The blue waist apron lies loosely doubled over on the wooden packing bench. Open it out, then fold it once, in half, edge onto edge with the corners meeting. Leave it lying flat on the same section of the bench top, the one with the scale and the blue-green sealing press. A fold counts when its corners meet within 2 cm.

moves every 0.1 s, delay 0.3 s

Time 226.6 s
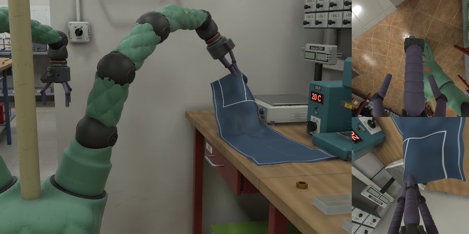C512 R559542658557581514421559482007e482499573 L390574654500600500598500519102e350496578

R513504433
R512509433499500502500
R512513434
R512517435499500502500
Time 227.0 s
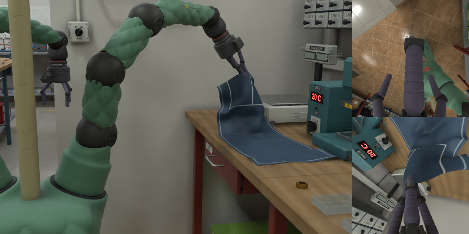C512 R564542637555582514420557481007e477495558 L390574655500600500598500519102e350496578

R511521436
R511525438500500502500
R511529440
R511533442499500501500
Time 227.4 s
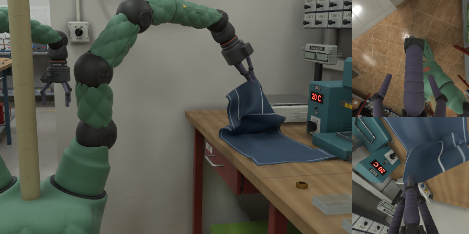C512 R568548616554583513419555480007e470492550 L390574655500600500598500519102e351496578

R510538445499500501500
R509541447
R509544449
R508547452
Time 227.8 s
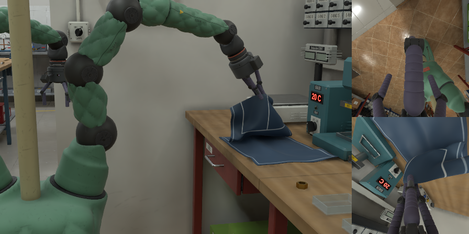C512 R572559598552584514418554480007e465491548 L390574655500600500598500519102e351496578

R508549455
R507552459
R506552463
R504538474499501500500
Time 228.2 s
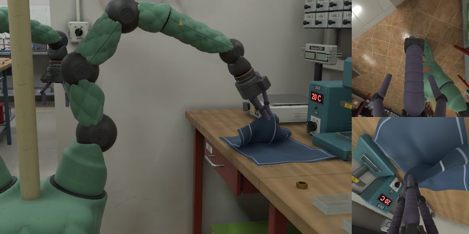C512 R575574583552584514418554480007e465493550 L390574655500600500598500519102e351496578

R501521484
hold
R499500497500500500500
hold
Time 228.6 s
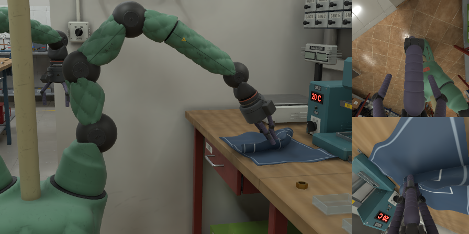C512 R577588574552585513418553480007e469496552 L390574655500600500598500519102e351496578

hold
hold
hold
R499500498500500500515
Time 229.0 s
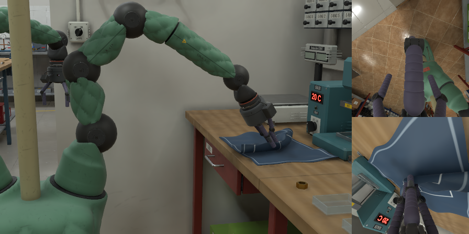C512 R577589573552585513418553480007e469496552 L390574655500600500598500519102e351496578

R499501497500500500540
R500496495500500500540
R500487494500500500540
R500469496500500500540
R500454502500500500540
R502446513500500500523
